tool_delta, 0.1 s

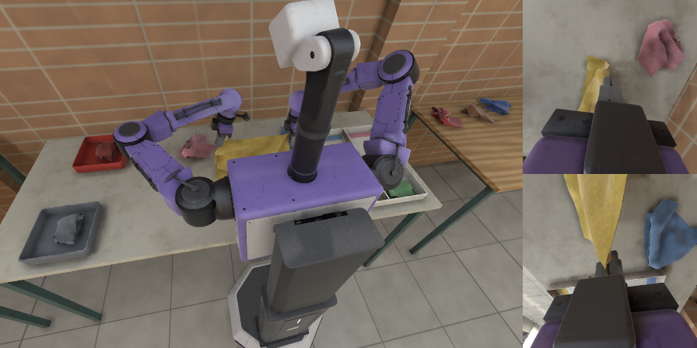R 161 719 807, 0 100 0, -21 0 98, 6. L -153 674 741, -29 96 0, -26 -8 96, 2. Base. Camera 1667, 2 76 65, 100 -3 0

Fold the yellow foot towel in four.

R499475476501500500498 L511477474501499500503 B500500500
